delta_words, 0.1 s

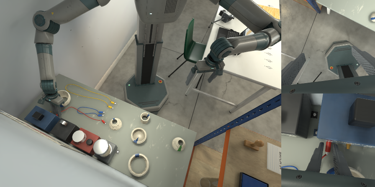R -549 978 381, -14 94 -31, -91 0 41, 25. L 366 698 481, 0 100 0, -99 0 -15, 128. Base. Camera 1034, 3 87 49, 100 -4 0

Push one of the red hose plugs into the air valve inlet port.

R right 0 close 25 L right 0 B500500500
